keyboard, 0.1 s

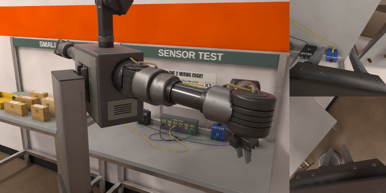R 370 496 872, 27 94 21, 46 7 -89, 28. L -246 556 1708, 8 94 32, -89 -8 46, 80. Base. Camera 760, 0 29 96, 100 -1 0

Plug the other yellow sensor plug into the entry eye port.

esc
